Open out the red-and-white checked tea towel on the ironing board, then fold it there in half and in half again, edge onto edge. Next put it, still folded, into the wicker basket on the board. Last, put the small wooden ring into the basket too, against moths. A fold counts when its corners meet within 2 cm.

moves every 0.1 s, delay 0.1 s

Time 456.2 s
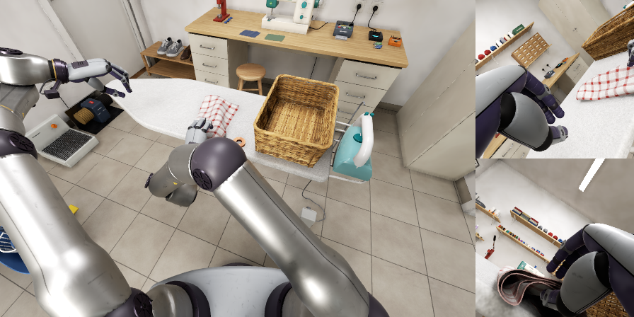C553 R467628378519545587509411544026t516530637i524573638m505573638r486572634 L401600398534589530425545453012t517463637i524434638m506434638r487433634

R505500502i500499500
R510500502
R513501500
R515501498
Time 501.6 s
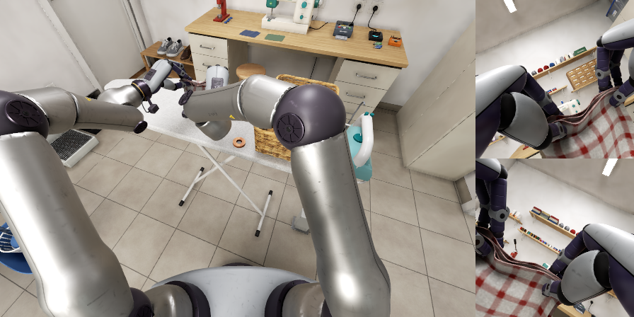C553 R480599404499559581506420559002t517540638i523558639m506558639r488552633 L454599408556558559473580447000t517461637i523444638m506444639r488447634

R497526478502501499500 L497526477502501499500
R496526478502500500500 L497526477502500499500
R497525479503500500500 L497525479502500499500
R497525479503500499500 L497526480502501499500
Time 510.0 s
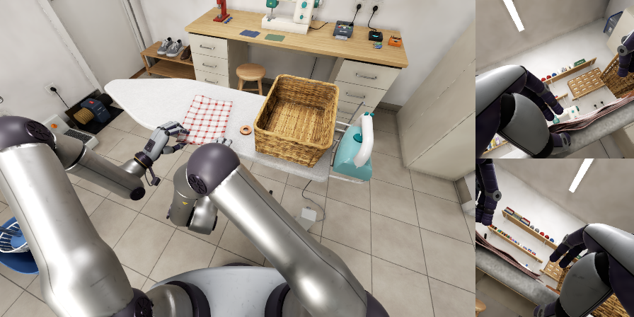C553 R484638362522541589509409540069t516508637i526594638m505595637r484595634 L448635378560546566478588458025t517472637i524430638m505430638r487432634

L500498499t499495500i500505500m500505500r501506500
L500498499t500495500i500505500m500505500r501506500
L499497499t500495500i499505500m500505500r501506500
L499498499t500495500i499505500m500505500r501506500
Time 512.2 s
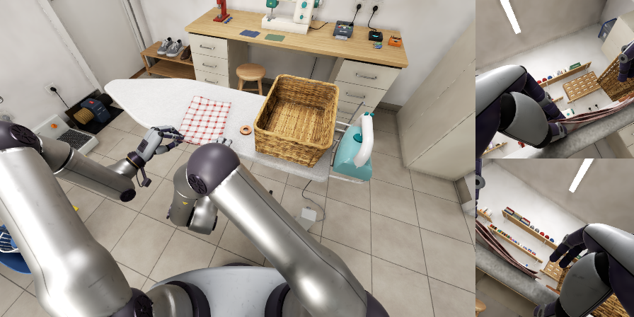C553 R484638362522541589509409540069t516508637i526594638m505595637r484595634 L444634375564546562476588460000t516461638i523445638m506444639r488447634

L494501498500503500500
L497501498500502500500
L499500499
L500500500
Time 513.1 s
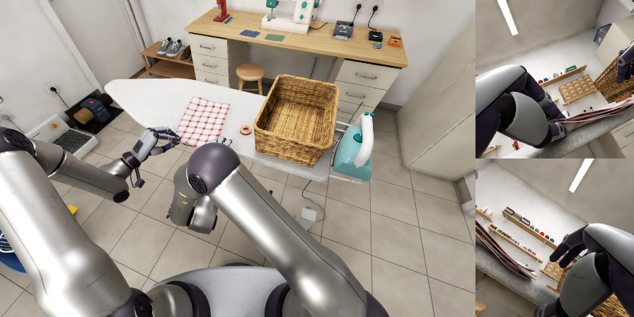C553 R483638363522541589509409539069t516508637i526594638m505595637r484595634 L441635373566546559474588461000t516461638i523445638m506444639r488447634

R488502511 L497501495500501500500
R483501509 L498500498
R480500508 L499500499
R480500508
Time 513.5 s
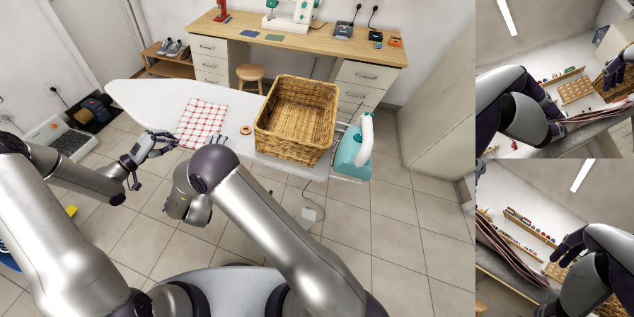C553 R477639368522541589510409539069t516508637i526594638m505595637r484595634 L440635371567546558474588461000t516461638i523445638m506444639r488447634

R482500508
R489500504
hold
R500500500
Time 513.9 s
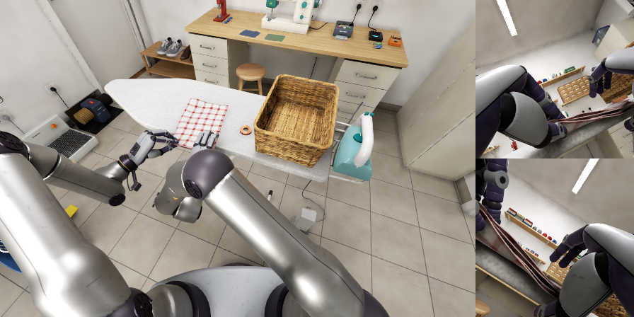C553 R471639370522541589509409540069t516508637i526594638m506595637r484595634 L440635371567546558474588461000t516461638i523445638m506444639r488447634

hold
Rt500504500i500498500m500497500r500497500
R500498499t500509500i499492500m500492500r501491500
R500496499t500512500i499489500m500488500r501488500
R499495499i500495500m500498500r500495500
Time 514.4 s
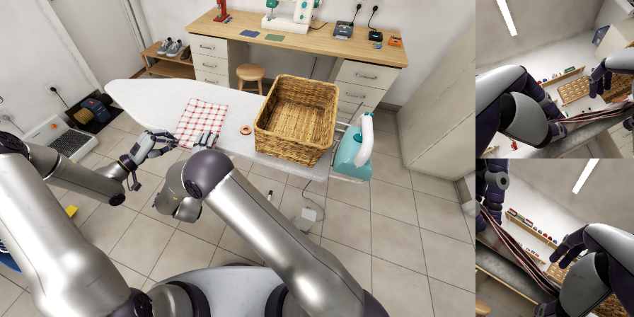C553 R471638370522541589509409540058t517514637i526589638m505589638r485589634 L440635371567546558474588461000t516461638i523445638m506444639r488447634

R499494499t500499500i500499500m500499500r500499500
R499494499t500501500i500497500m500497500r500498500
R499494499t501513498i499490499m500494500r501494500
R499494499t500501500i500498500m500499500r500498500
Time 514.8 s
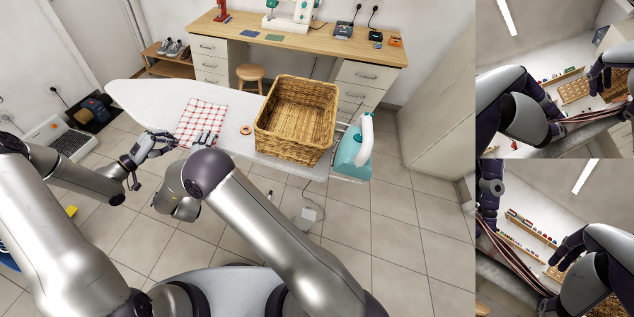C553 R471636370522541589509409540048t517519637i525583638m505584638r485584634 L440635371567546558474588461000t516461638i523445638m506444639r488447634

R499494499t500505500i500496500m500498500r500497500
R500494499t499495500i500503500m500500501r500501500
R500493499t500497500m500499500r500501500
hold
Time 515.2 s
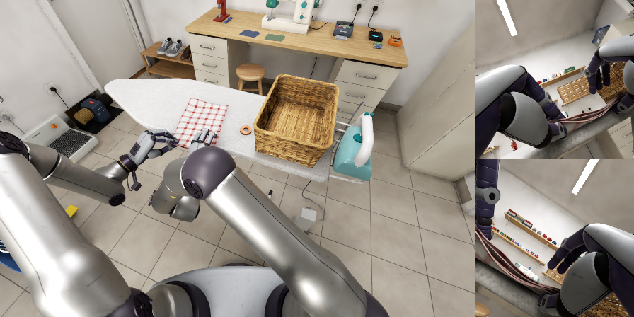C553 R471633369522541589509409540042t516523636i525580638m506582638r485581634 L440635371567546558474588461000t516461638i523445638m506444639r488447634

hold
hold
Rt500503500i500498500m500498500r500497500
Rt500505500i500496500m500495500r500495500
Ri500496500
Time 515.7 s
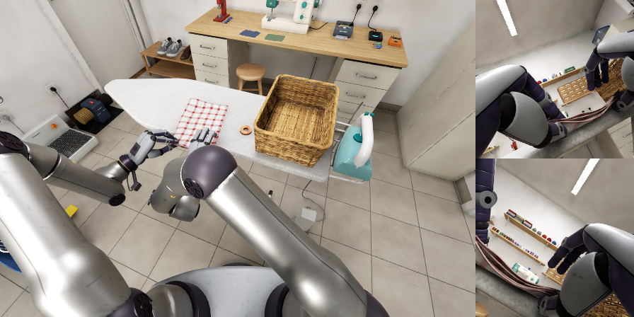C553 R470632369522541589509409540040t517523637i525580638m505580638r486580634 L440635371567546558474588461000t516461638i523445638m506444639r488447634

Rt500504500i500496500m500495500r500495500
Rt500503500i500496500m500495500r500495500
Rt500503500i500496500m500496500r500495500
Rt500504500i500496500m500495500r500495500
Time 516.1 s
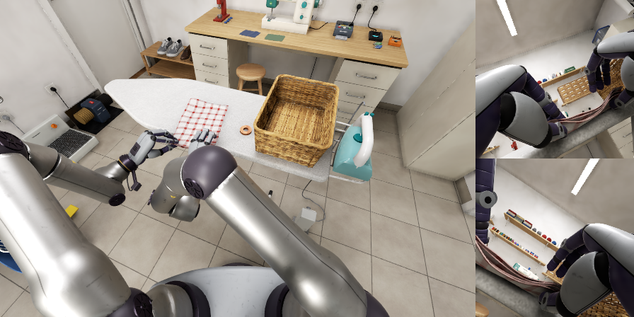C553 R470632369522541589509409540030t517527637i525575638m506573638r486573634 L440635371567546558474588461000t516461638i523445638m505444639r488447634

Rt500504500i500496500m500496500r500495500
Rt500504500i500496500m500496500r500495500
Rt500504500i500496500m500496500r500495500
Rt500504500i500496500m500496500r500495500
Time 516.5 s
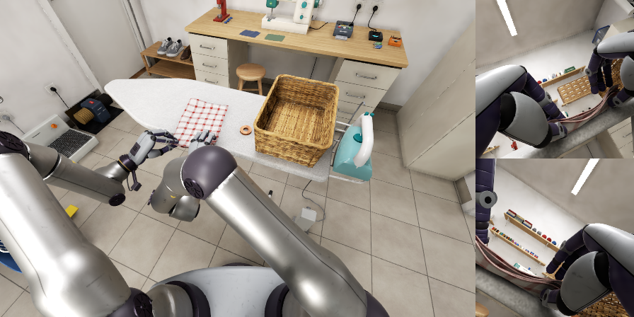C553 R470632369522541589509409540020t517532637i524570638m505568638r487567634 L440635371567546558474588461000t516461638i523445638m505444639r488447634

Rt500504500i500496500m500495500r500495500
Rt499504500i500496500m500495500r500495500
Rt499504500i500496500m500495500r500495500
Rt500505500i500496500m500495500r500495500
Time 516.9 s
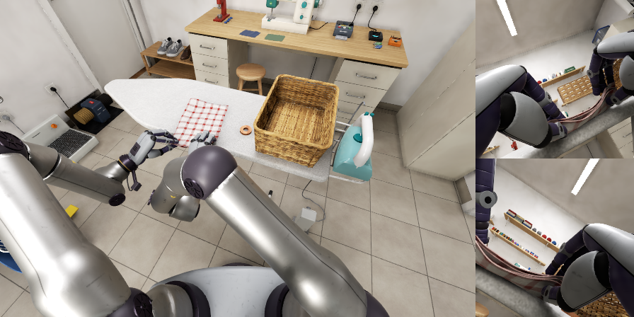C553 R470632369522541589509409540010t516537637i524565638m506562638r487561634 L440635371567546558474588461000t516461638i523445638m506444639r488447634

Rt500505500i500496500m500495500r500495500
Rt500505500i500495500m500495500r500495500
Rt500505500i500495500m500495500r500495500
Rt500507500i500495500m500494500
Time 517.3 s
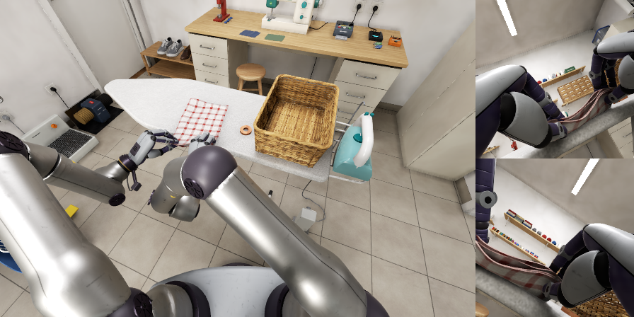C553 R470632369522541589509409540003t517539638i523560638m506557639r488554634 L440635371567546558474588461000t516461638i523445638m506444639r488447634

Rt500503499i499494499
Ri499493498
Rt500515496m500494497
Rt502532489i499486494m500491494
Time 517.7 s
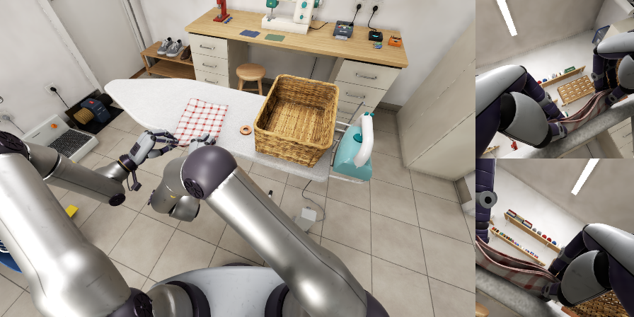C553 R470632369522541589509409540003t517537638i523558639m505555640r488553634 L440635371567546558474588461000t516461638i523445638m506444639r488447634

Rt505545479i498478489m500486491
Rt506547476i498474487m500484491
R500501500
Rm500483490
R500501500
